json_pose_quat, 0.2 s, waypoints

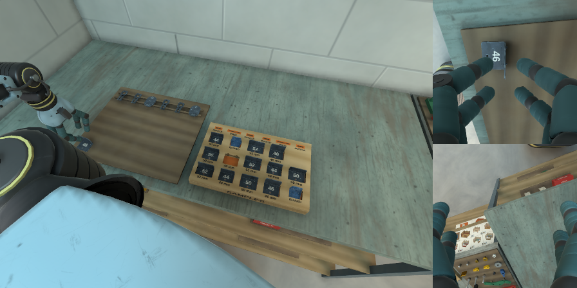R 332 -370 323, 0 0 -100, 0 100 0, 112, tips 19 -66 131, 19 66 131, -19 66 131, -19 -66 131. L 172 638 77, 7 0 -100, 96 26 6, 23, tips 18 20 131, 19 -20 131, -19 -19 131, -19 19 131. Base. Head 36 56. Camera 108 43 601, 45 33 -83, 59 -81 0
{"right": {"position": [0.332, -0.370, 0.323], "rotation": [0.001, 0.000, -1.000, 0.001], "gripper": 0.112, "thumb": [0.019, -0.066, 0.131], "index": [0.019, 0.066, 0.131], "middle": [-0.019, 0.066, 0.131], "ring": [-0.019, -0.066, 0.131]}, "left": {"position": [0.172, 0.638, 0.077], "rotation": [0.026, 0.607, 0.794, 0.020], "gripper": 0.023, "thumb": [0.018, 0.020, 0.131], "index": [0.019, -0.020, 0.131], "middle": [-0.019, -0.019, 0.131], "ring": [-0.019, 0.019, 0.131]}, "base": [0.000, 0.000, 0.000], "head": [0.628, 0.976]}

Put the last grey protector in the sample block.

{"right": {"position": [0.332, -0.371, 0.323]}, "left": {"position": [0.171, 0.643, 0.071], "rotation": [0.024, 0.607, 0.794, 0.025], "gripper": 0.024, "index": [0.019, -0.021, 0.131], "middle": [-0.019, -0.020, 0.131]}, "head": [0.619, 0.975]}
